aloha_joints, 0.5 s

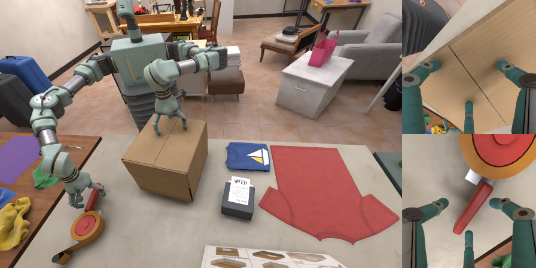R joints 89 33 -108 55 -106 89 -83, 627 -330 856, 0 0 -100, -21 -98 1, 84, tips 0 -50 147, 43 25 147, -43 25 146. L joints 102 22 -87 90 -120 119 86, 513 75 1047, 0 0 -100, 54 84 0, 112, tips 0 64 147, 55 -32 146, -55 -32 146. Torso joints 351. Base. Camera 1108 90 1561, -69 13 -71, 25 96 -7
[1.773, 0.381, -1.524, 1.573, -2.086, 2.078, 1.502, 0.78, 0.000, 0.064, 0.147, 0.055, -0.032, 0.146, -0.055, -0.032, 0.146, 1.562, 0.584, -1.885, 0.964, -1.855, 1.556, -1.454, 0.59, 0.000, -0.050, 0.147, 0.043, 0.025, 0.147, -0.043, 0.025, 0.146, 0.351, 0.000, 0.000, 0.000]

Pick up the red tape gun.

[1.760, 0.384, -1.527, 1.573, -2.088, 2.069, 1.501, 0.76, 0.000, 0.062, 0.146, 0.055, -0.030, 0.146, -0.054, -0.030, 0.147, 1.533, 0.570, -1.879, 0.940, -1.854, 1.532, -1.451, 0.59, 0.000, -0.050, 0.147, 0.044, 0.025, 0.146, -0.043, 0.025, 0.147, 0.351, 0.000, 0.000, 0.001]
